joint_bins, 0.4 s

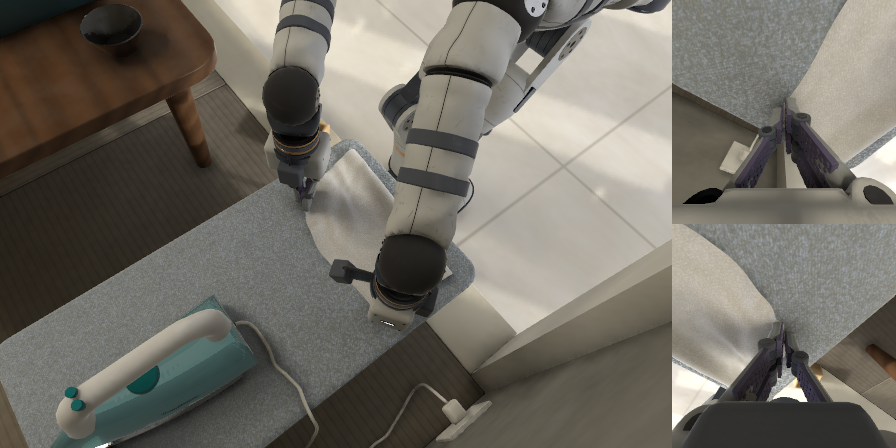R joints 116 -23 66 23 -68 -78 7, 514 95 212, -3 3 -100, 61 -79 -4, 2. L joints 135 -7 -40 65 49 -60 86, 533 329 212, -4 -2 -100, -82 -57 5, 2. Torso joints 312. Camera 725 422 879, -30 -34 -89, -80 60 4

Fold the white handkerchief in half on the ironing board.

133 133 128 142 128 131 133 10 130 127 128 130 128 127 129 9 128
